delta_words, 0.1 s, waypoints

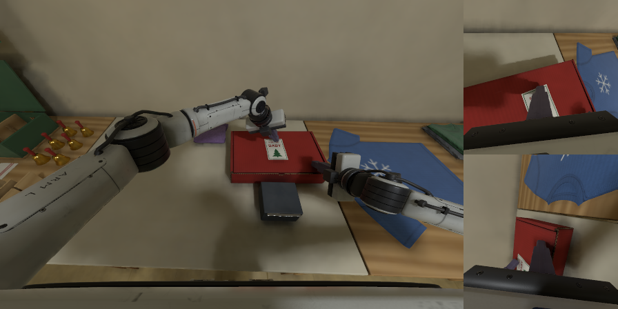R 311 457 339, 1 64 77, 0 77 -64, 0. L 185 452 471, 49 82 29, 87 -44 -22, 0. Base. Head 0 50. Camera 549, 0 76 64, 100 0 0

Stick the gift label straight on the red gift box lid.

R down 4 tipaway 0 open 1 L down 4 tipaway 0 B500500500 E500500
